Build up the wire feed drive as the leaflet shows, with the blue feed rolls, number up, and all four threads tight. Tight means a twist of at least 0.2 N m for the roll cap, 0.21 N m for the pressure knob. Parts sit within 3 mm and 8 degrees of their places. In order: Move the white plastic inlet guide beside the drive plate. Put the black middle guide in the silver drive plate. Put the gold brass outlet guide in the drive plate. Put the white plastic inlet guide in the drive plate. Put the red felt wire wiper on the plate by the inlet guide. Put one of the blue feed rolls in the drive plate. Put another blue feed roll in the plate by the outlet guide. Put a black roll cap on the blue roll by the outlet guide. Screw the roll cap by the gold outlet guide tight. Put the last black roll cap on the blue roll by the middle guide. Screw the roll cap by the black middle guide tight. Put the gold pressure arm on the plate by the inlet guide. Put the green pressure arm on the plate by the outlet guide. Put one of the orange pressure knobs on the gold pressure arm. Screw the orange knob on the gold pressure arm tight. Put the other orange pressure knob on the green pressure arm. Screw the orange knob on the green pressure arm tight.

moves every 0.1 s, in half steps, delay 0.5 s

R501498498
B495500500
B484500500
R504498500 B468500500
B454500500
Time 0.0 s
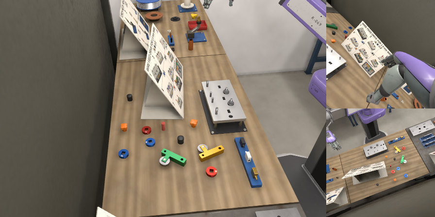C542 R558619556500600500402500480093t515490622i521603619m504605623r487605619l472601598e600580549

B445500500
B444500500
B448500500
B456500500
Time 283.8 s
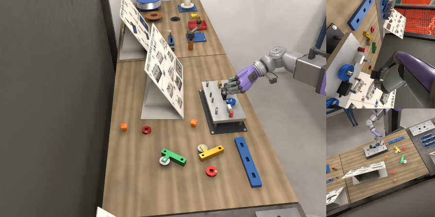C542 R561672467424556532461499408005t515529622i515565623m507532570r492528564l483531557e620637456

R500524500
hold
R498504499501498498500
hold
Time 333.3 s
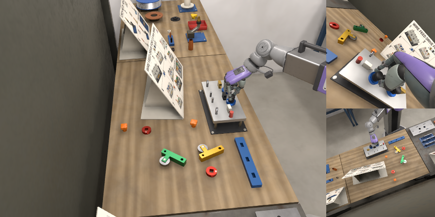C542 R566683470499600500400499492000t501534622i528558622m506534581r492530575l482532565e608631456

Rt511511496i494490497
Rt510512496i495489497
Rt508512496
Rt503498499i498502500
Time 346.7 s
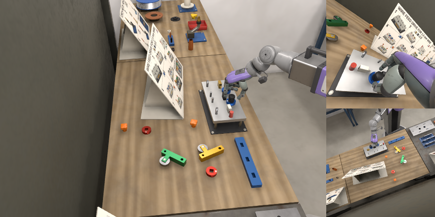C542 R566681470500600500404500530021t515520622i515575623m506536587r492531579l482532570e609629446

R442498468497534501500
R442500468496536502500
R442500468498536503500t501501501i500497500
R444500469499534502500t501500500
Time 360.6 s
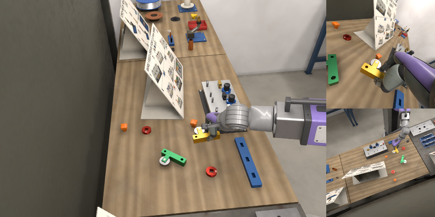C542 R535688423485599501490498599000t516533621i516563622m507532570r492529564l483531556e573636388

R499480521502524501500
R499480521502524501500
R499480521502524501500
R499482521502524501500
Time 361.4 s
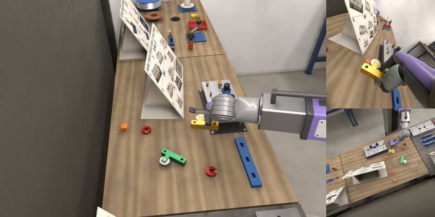C542 R534682431485599507523496597000t516533621i516563622m507532570r492529564l483531556e563631392

R501482522502524501500
R504484521502524501500
R504488521502524501500
R505492519502524501500
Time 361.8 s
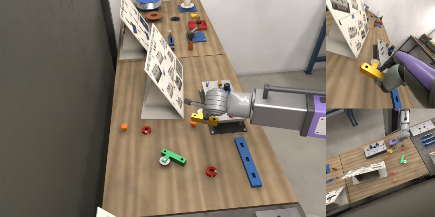C542 R534679435486598511539496592000t517533621i516563622m507532570r492529564l483531556e558629395

R509494520502524501500
R512496519502524501500
R511496521502524501500
R508498521502522501500
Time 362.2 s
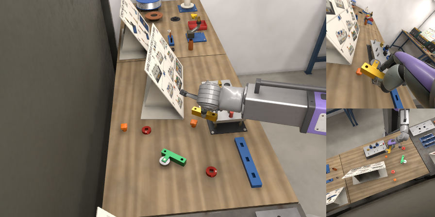C542 R535676440487598514554495584000t517533621i516563622m507532570r492529564l483531556e553627399

R507498520502524501500
R508496518502524501500
R508494518502524501500
R511494521500524500500
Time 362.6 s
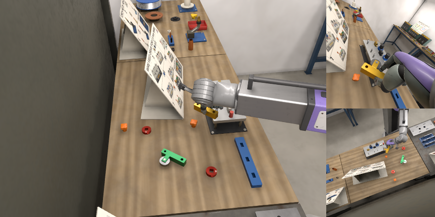C542 R536676444489598517568495574000t517533621i516563622m507532570r492529564l483531556e550627404

R511496521500524500500t504535481
R511496521502524501500
R509496520503524499500
R509496520503524499500
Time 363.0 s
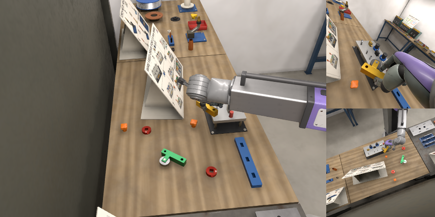C542 R538676448491598519579495561000t517533621i516563622m507532570r492529564l483531556e546627409

R509496520502524501500
R512496519502524501500
R512496519502524501500
R511496521502524501500
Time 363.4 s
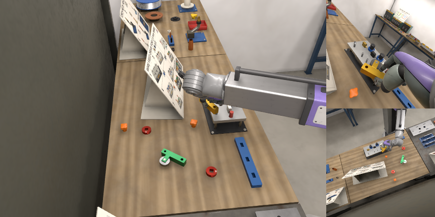C542 R540675452494598521588495547000t516533621i516563622m507532570r492529564l483531556e543627415

R511496521502524501500
R511496521502522501500
R511498521502524501500
R514500520502522501500
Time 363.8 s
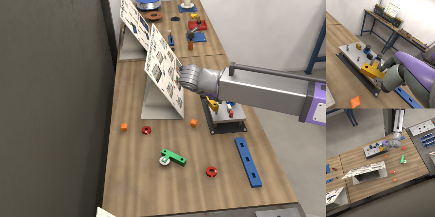C542 R542675457497597523595495532000t516533621i516563622m507532570r492529564l483531556e541627422

R516504516500520500500
R516508512500516500500
R515510509500512500500
R510508503
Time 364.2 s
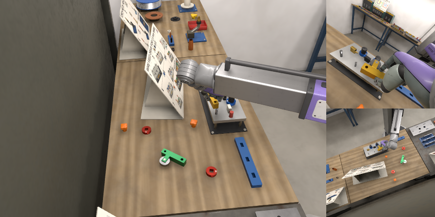C542 R544675461500597524599496516000t516533621i516563622m507532570r492529564l483531556e539627429

R504506500
hold
hold
hold
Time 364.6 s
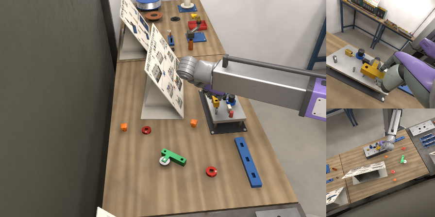C542 R547677464503597524600496504000t516533621i516563622m507532570r492529564l483531556e539629434

hold
hold
hold
hold
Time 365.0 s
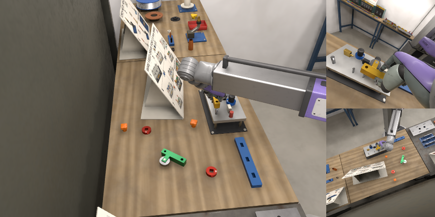C542 R547678464503597524600496504000t516533621i516563622m507532570r492529564l483531556e540630435

Rt505534482i508461481
hold
R504496498
hold
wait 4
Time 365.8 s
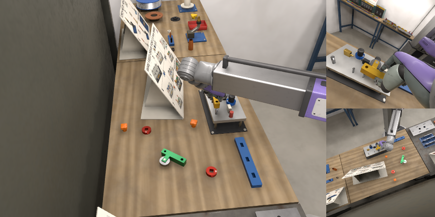C542 R547678464503597524600496504000t516533621i516563622m507532570r492529564l483531556e540630435

hold
R501496498
hold
R500498496502498501500
R502500497502496501500
R502502497500494500500
R502502497
R502502497500496500500
R502500497500496500500t504534482i508461481
hold
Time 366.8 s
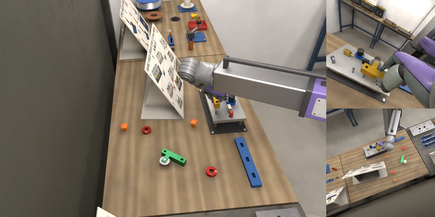C542 R547679463502597525600496505000t516533621i516563622m507532570r492529564l483531556e540630434

R501498498500498500500
hold
R503498499
hold
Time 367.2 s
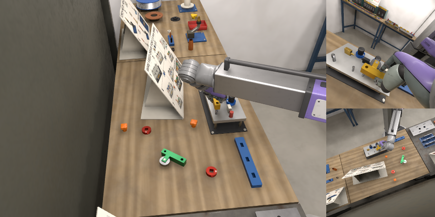C542 R547680463502597524600496508000t516533621i516563622m507532570r492529564l483531556e541631433

hold
hold
hold
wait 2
R502496501
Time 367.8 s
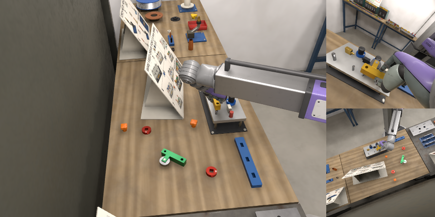C542 R547680463502597524600496509000t516533621i516563622m507532570r492529564l483531556e541631432

R502498501
hold
R501500498
R501502498
R501502498
R501500498
R501500498
hold
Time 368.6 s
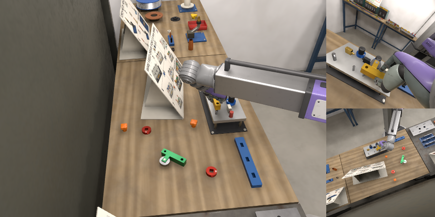C542 R547680463502597524600496509000t516533621i516563622m507532570r492529564l483531556e541632433

R502500501
R502502501
R503502499
R502502497
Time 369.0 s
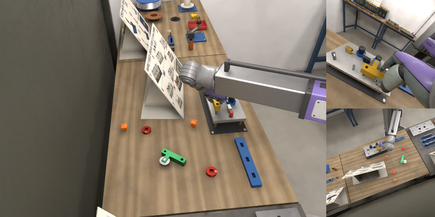C542 R547681463502597524600496509000t516533621i516563622m507532570r492529564l483531556e541632433

R501502498t503534483
hold
R503500499
R503502499
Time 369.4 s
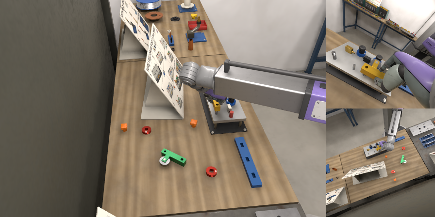C542 R547682463502597524600496509000t516533621i516563622m507532570r492529564l483531556e541633433

R501502498
R501502498
R501502498
R501496498
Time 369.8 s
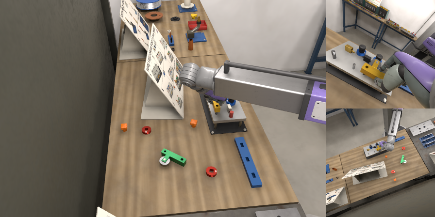C542 R547683463502597524600496509000t515533622i516563622m507532570r492529564l483531556e541634433

hold
R501496498
hold
hold
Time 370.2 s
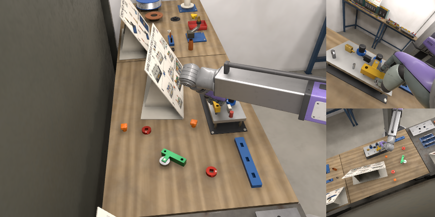C542 R547684463502597524600496509000t515533622i516563622m507532570r492529564l483531556e541635433

hold
hold
hold
R504498498
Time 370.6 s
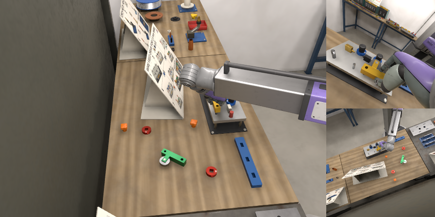C542 R547684463502597524600496509000t515533622i516563622m507532570r492529564l483531556e541635433

hold
R503500499
R501500498
R501500498
R501500498
R501502498
R501502498t505535482
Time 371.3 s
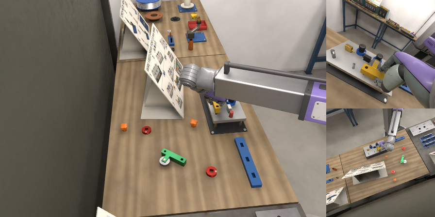C542 R547684463502597524600496509000t515532622i516563622m507532570r492529564l483531556e541635433

R503502499
R503502499
R503502499
R503502499
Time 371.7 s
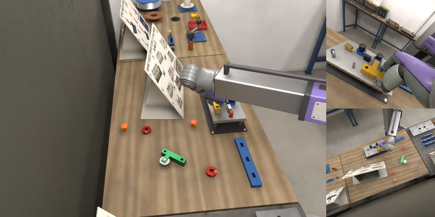C542 R547685463502597524600496509000t515532622i516563622m507532570r492529564l483531556e541635433

R503502499
R501502498
hold
R501500498
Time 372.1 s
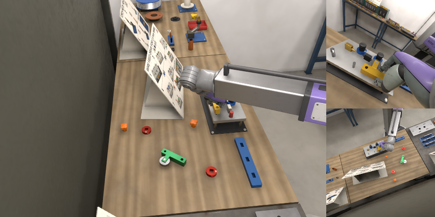C542 R547686463502597524600496509000t515532622i516563622m507532570r492529564l483531556e541636433

R501500498
R501500498
R501500498
R501502498
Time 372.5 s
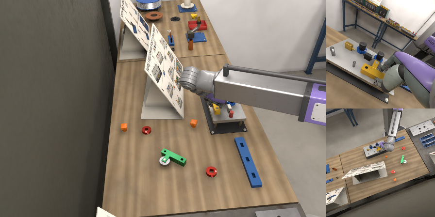C542 R547687463502597524600496509000t515532622i516563622m507532570r492529564l483531556e541637433

hold
R503500499
R503502499
R500502500
